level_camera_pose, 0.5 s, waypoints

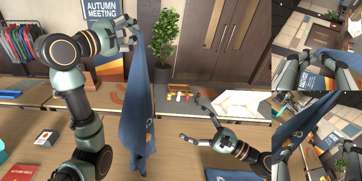R 224 373 365, -73 -8 68, 46 -79 40, 119, tips 0 -68 146, 12 67 147, -12 68 147. L -5 52 437, 67 -8 74, 22 97 -10, 0, tips 0 8 144, 12 -7 145, -12 -5 145. Base. Head 6 32. Camera 1700, 0 53 85, 100 0 0
R556593341427492568546421540119t500500500i500500500m500500500 L499513359567492574522597490000t500500500i500500500m500500500 B500500500 E500500

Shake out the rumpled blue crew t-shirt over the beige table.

R556581342428490569556434549114t500502500i500498500m500497500 L502514359569494572495599513000t500478487i500517491m500515492
